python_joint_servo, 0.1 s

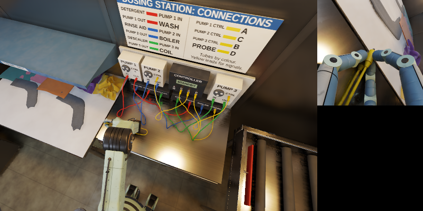R joints -17 46 103 -91 -64 88, 426 376 922, -11 92 -38, 86 28 44, 10, tips 0 -14 146, 11 6 145, -11 7 146. Torso joints 280. Base. Camera 199 -141 1909, 44 20 -88, 38 -93 -2
arm.servo_j([-0.290, 0.809, 1.790, -1.594, -1.116, 1.530])
arm.gripper.move(0.010)
arm.move_thumb(0.000, -0.014, 0.146)
arm.move_index(0.011, 0.006, 0.145)
arm.move_middle(-0.011, 0.007, 0.146)
torso.move(0.280)
base.move(0.000, 0.000, 0.000)

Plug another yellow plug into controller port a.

arm.servo_j([-0.290, 0.811, 1.789, -1.593, -1.115, 1.529])
arm.gripper.move(0.000)
arm.move_thumb(0.000, -0.011, 0.145)
arm.move_index(0.008, 0.004, 0.143)
arm.move_middle(-0.007, 0.005, 0.144)
